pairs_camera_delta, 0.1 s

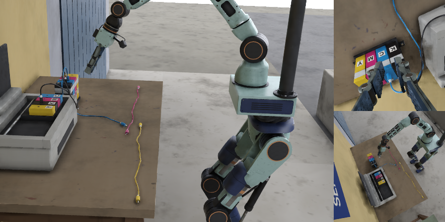R -324 -182 1894, -49 82 31, -13 28 -95, 24. Base. Camera 737, 4 -93 -37

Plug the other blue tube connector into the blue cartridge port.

position x=+20 y=+11 z=-14 rotation rx=-3.6 ry=+5.5 rz=-6.2 | base forward=+0 left=+0 turn_left=+0.0
